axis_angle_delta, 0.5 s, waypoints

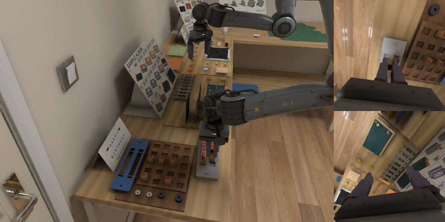R 340 -272 210, 0 0 -100, 71 71 0, 94. L 230 281 81, 0 0 -100, 100 5 0, 15. Base. Camera 238 953 735, 18 -79 -58, -98 -20 -2

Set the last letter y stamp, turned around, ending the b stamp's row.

right position: 0.0 0.0 0.0
left position: -0.8 0.1 -3.2; rotation: 0.60 -0.48 0.65 0.1; gripper: 0.0
base: 0.0 0.0 0.0
